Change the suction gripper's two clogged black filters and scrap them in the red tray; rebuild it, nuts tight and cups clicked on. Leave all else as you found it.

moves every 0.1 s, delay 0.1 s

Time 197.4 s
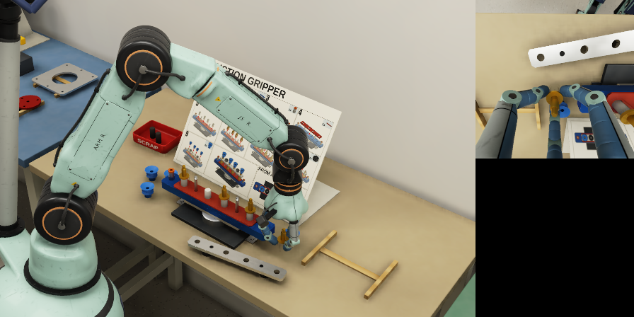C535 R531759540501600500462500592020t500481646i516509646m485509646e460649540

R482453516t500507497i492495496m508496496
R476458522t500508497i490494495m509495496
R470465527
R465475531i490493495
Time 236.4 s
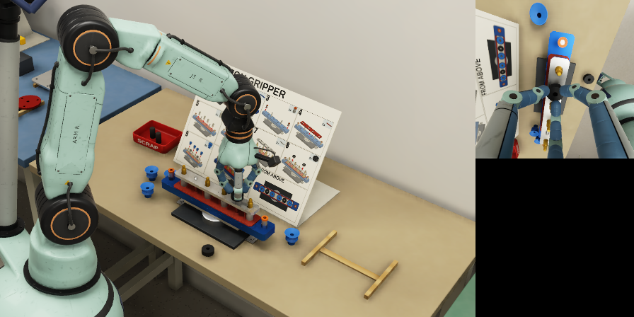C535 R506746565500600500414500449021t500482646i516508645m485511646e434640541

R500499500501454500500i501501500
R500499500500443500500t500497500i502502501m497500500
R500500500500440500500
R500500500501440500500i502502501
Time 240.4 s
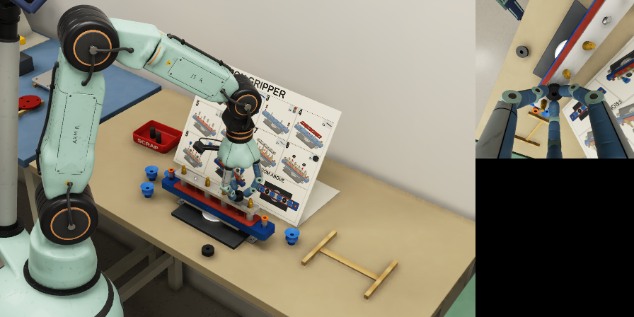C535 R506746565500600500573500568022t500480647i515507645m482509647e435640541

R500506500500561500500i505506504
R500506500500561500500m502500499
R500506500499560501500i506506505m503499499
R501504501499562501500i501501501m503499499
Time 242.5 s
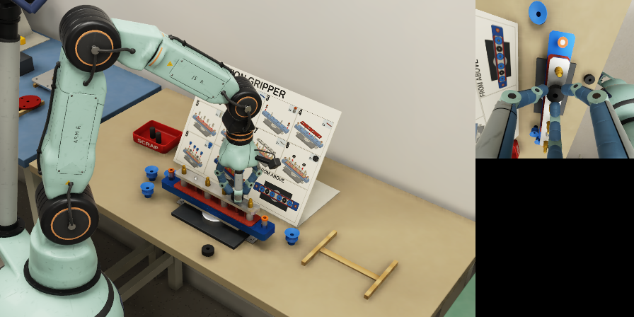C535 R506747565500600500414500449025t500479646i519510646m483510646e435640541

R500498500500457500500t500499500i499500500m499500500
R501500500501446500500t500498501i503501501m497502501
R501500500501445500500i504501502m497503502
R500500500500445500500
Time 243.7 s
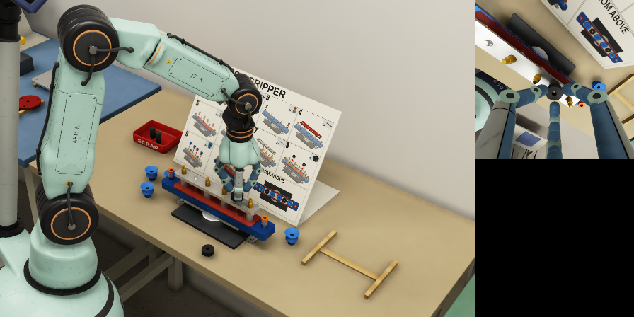C535 R506745565500600500596500471027t500478646i519511647m481511647e434640541

R500500500501445500500t500503501i497499500m503499500
R500500500500445500500t500506498i490495496m510494496
R500500500500444500500t500503500i497499500m502499500
R500500500500445500500t500509496i489493494m512493494
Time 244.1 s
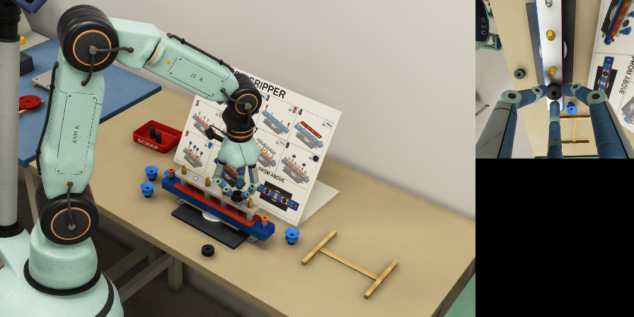C535 R506745565500600500590500543021t500481646i516510646m484509646e434640541

R500500500501444500500t500515492i482489488m520489487
R500500500501444500500t500498501i503500501m498502501
R500500500500445500500t500492504i509505505
R500500500500444500500
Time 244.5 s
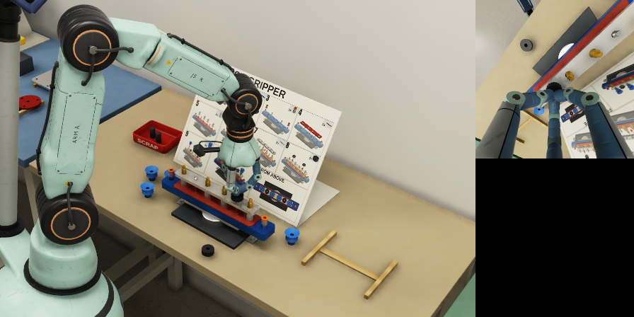C535 R506745565500600500519500598005t500488643i509504643m492504643e434640541

R500501500500444500500
R500502500501445500500
R500504500501448500500i503500501
R500506499500467500500i504500502
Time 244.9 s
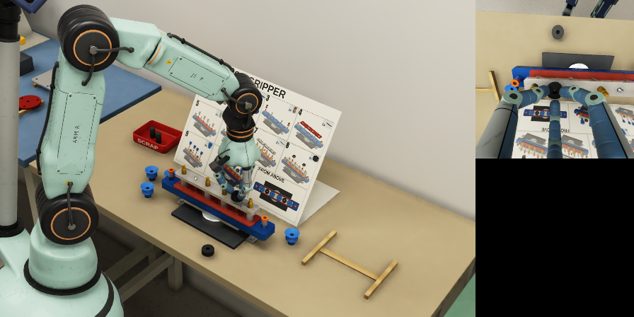C535 R506745565500600500449500586019t500482646i513510645m485509646e434640541

R500508499500492499500i505499502
R501508499500522499500i506499503
R501508499499546500500i507499504
R501508499499557500500i507499505
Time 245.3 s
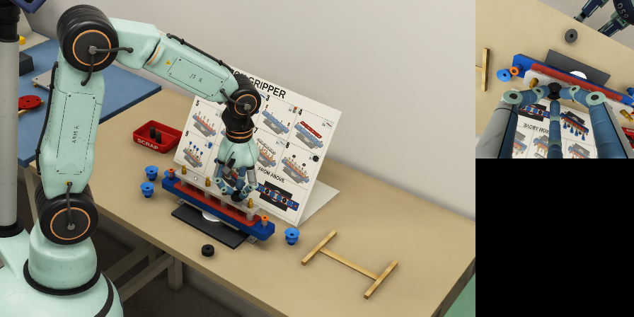C535 R506746565500600500436500577019t500482646i513509644m484509646e434640541

R501508500499559500500i508501505
R501508500500560500500i508502506
R501508500500560500500i509503506
R500508499499559500500i509505507
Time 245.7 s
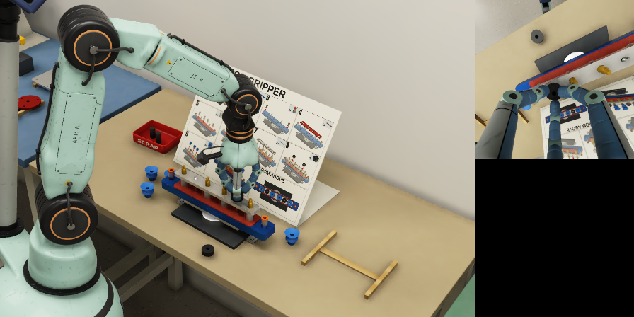C535 R506746565500600500516500599019t500481647i514506644m484510646e435640541

R500508499499559500500i510506507
R500508499499559500500
R500508499499560501500i512507507
R500508499499559501500i513508507
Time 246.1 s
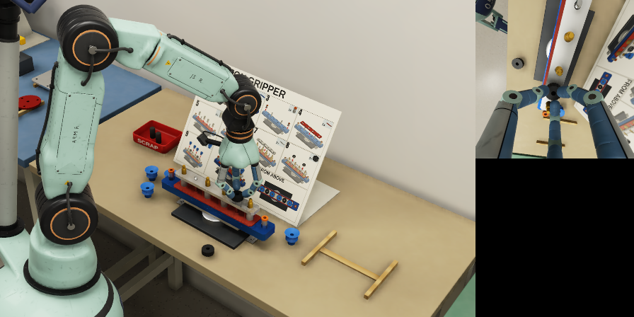C535 R506746565501600501586499551018t500481647i513506644m484510646e434640541

R499509500498559501500i514509508
R499509500498560501500i515510508
R499509499499559501500i516511508
R499509499499559501500i517511508m500499500
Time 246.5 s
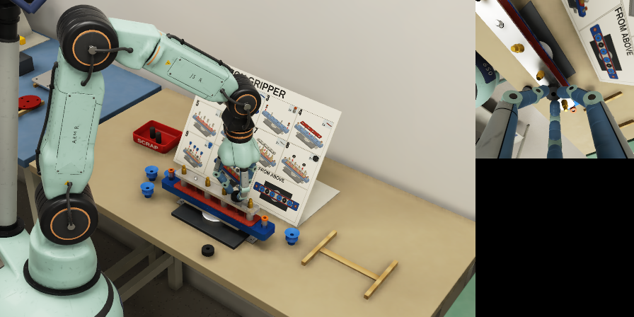C535 R506746565501600500594499467018t500481647i512506644m484510647e434640541

R499509500499560502500i518512508
R499509500499560502500i519512508
R499509500500560501500i520512509
R500509500500559501500i521513509
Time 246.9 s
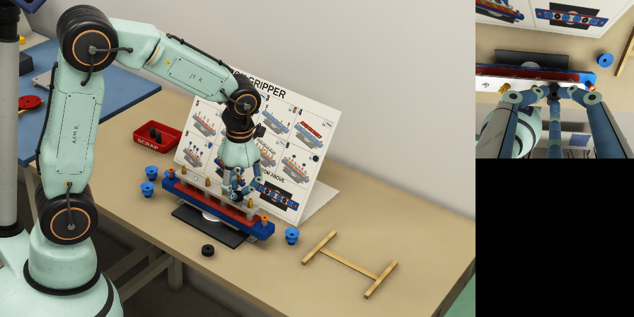C535 R506746565501600500524500403018t500481647i512507645m484510647e434640541

R500509500500555502500t500495500i527516507m495502500
R500507499500535502500i528517507m494502500
R499505499i528519506
R500501499500503501500t500498500i510504500m498501500
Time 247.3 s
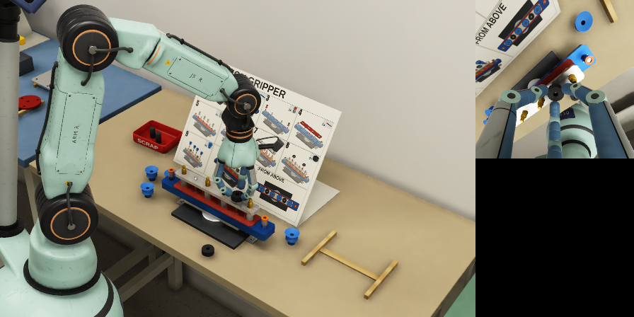C535 R506747565501600500464500407032t500478647i524515650m481511647e435640541

Ri500496498
R500503500i492492497
R500505501i491492497
R500505501i491491497
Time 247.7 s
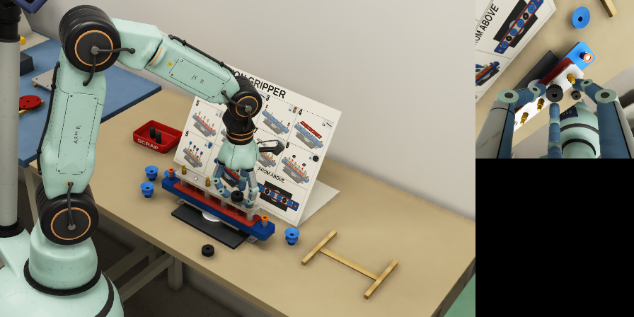C535 R506747564500600500462500408042t500476647i533521650m479512647e435640541

Rt500505500i491492497m505498500
Ri488491499
Rt500505500
Rt500499500i496496500m501500500
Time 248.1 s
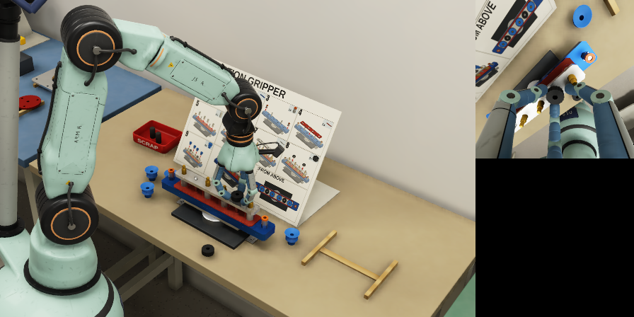C535 R506748565500600500462500408029t500479647i521513647m481511647e436640542

Rt500506497i494495496m508495496
Rt500517491i480488487m522487487
R500501500500502500500t500524488i473484481m529483481
R500500500500514500500
R501500500500525500500m527485482
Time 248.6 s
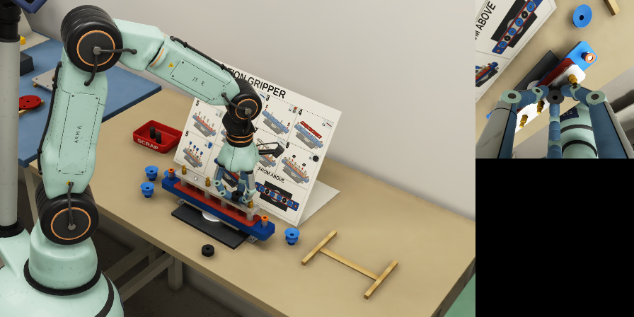C535 R506749565500600500461500408022t500481646i516510646m483509646e436640542

R501500500500519500500t500521489
R501500500500507500500t500522488i472484480m528484481
Rt500525486i468482477m531482477
Rt500528483i465481472m534480473
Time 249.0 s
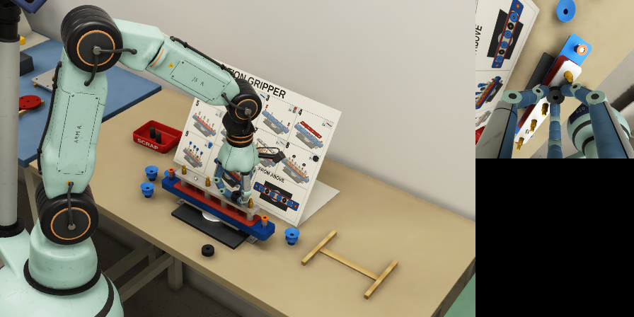C535 R506749565500600500440500420022t500482646i517510646m484510646e436640542

R500500500500503500500t500529482i464480471m535479471
R500499499499515500500
R500499499499525500500i464480470
R501500500500519500500
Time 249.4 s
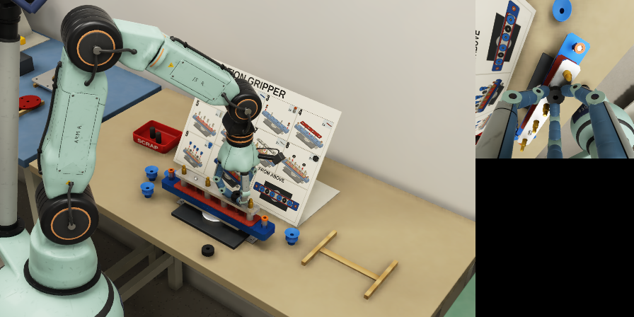C535 R506749565500600500432500427021t500482646i517510646m484509646e436640542

hold
hold
Rt500522488i471484480m528484481
R500499499t500508497i489494495m510494495
Rt500499500i501500500m499500500
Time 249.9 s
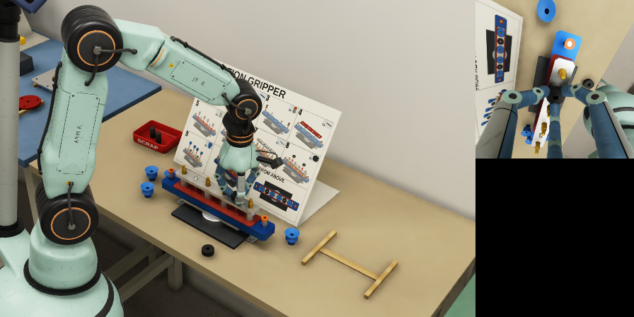C535 R506749565500600500421500439022t500482646i517511646m483509646e436640542

Rt500497500i502501500m498501500
R500500500
hold
R500500500500497500500
R500499500500483500500
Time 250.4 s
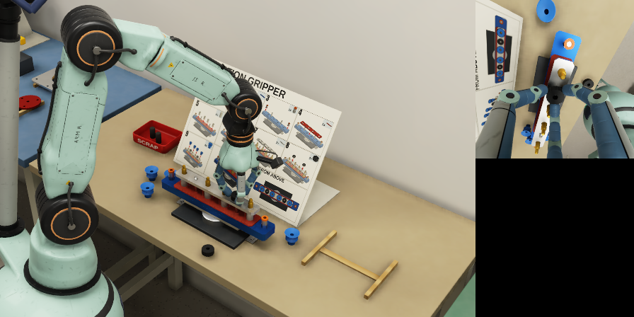C535 R506748565500600500421500439027t500478646i519512647m481511647e436640542

R500499500500468499500
R500500500500466499500t500501500
R500501500500472500500t500503501i496497500m501501500
R500501500500483501500i500499500
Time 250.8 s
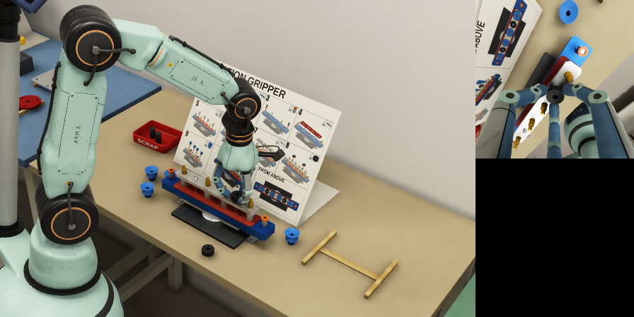C535 R506748565501600500448500414028t500479646i519512647m480510647e435640542

Rt500499501i500499500m501500500
Rt500508496i489492494m512493495
R500501500t500517491i478486487m523487487
Rt500522488i473483482m527485483
